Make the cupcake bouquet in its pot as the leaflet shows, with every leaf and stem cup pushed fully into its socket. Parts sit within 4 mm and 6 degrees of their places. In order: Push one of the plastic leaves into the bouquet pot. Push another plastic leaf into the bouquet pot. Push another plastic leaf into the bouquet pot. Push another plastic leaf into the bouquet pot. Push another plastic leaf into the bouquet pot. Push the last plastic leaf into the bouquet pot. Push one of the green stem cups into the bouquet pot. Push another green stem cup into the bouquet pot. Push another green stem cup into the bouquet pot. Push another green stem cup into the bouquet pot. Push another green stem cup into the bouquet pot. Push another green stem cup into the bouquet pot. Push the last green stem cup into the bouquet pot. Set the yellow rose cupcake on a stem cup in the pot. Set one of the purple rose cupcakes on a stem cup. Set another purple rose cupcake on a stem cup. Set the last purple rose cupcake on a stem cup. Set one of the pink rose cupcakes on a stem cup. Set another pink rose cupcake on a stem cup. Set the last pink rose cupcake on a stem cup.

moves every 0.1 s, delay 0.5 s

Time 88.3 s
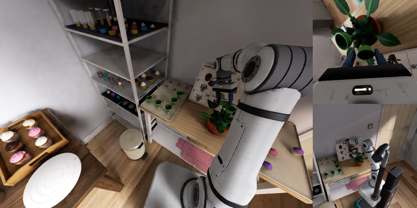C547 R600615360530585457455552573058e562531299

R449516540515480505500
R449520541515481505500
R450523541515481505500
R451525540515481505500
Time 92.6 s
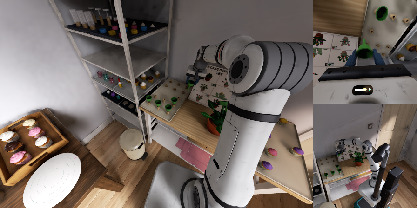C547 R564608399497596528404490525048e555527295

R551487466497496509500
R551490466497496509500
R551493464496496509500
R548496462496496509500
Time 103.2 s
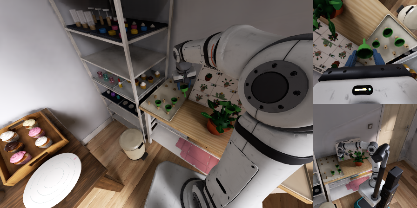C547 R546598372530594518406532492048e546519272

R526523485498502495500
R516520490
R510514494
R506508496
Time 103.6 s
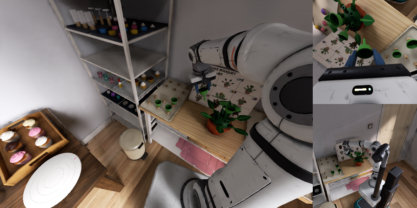C547 R567597362544590509410544496048e548518269

R503505498
R501502500
hold
hold
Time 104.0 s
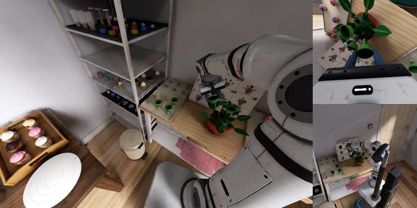C547 R579606356551586504414551497048e549518269

hold
R501501499
R502503498
R502504498
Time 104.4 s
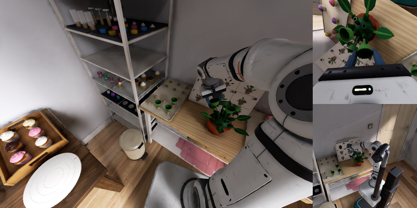C547 R581609355551586504414551497048e550518269

R502504498
R503505498
R504506497
R503505498
hold
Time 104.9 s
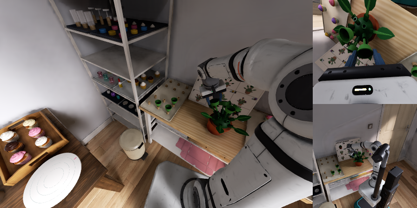C547 R582609354551586504414551497048e550518269

hold
hold
R502504498
R504508497
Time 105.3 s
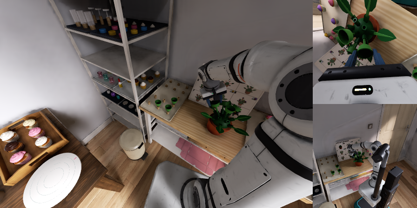C547 R583612353551586504414551497048e550519269

R505508497
R503505498
R502504498
R502503498500500499515
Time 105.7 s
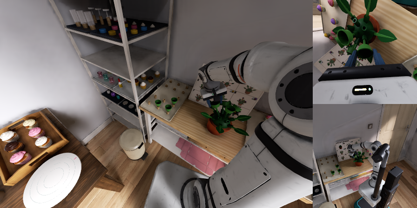C547 R583613353551586504414551497048e550519269

R501502499500500499510
R501501499500500500500
hold
R500500500
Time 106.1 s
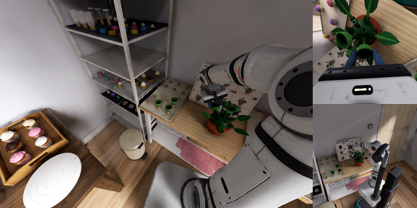C547 R585615352551586504414551497048e551519270

hold
hold
hold
hold
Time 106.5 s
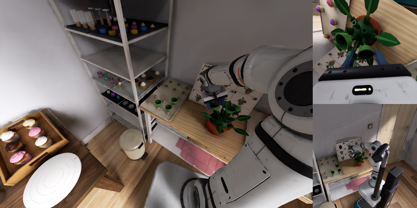C547 R585616352551586504414551497058e551519270

R494490500
R487481500
R475478506503502503500
R464483514506503507506
R456496524508505509500
R452509530509506511500
R451519535510506512500
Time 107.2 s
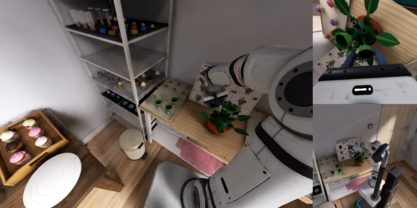C547 R584615352551586504414551497058e550518269

R452522535511506512500
R453524535511506512500
R454526536510506512500
R458528536510506513500
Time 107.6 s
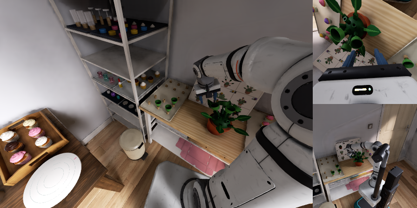C547 R567609359543590510410542507063e548519270

R463530534511506512500
R473530528509505510500
R483528521506503507500
R494524514
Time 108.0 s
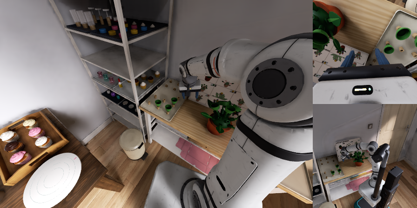C547 R547618373528594520405524520064e544522282

R500518508502500502500
R501510503501500501500
hold
R500501500
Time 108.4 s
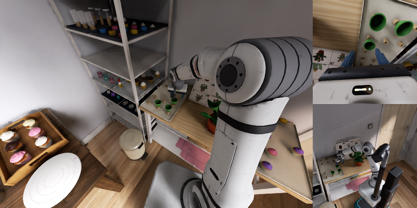C547 R532630386516594530405506530064e541527293

hold
hold
hold
R501507502
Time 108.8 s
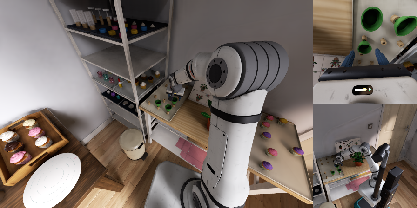C547 R531637389513594532405503531064e540528296

R502514504
R502516506
R501513505500500500460
R501508502500500500460
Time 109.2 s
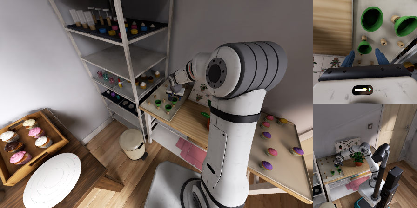C547 R532637389513594532405503531064e540528296

R500504501500500500460
R500501500500500500460
R500500500500500500460
R500500500500500500490
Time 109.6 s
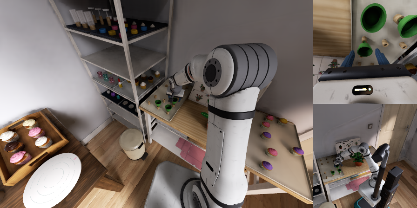C547 R532642391514594532405503531064e540530300

R500500500500500500490
R500500500500500500490
hold
hold
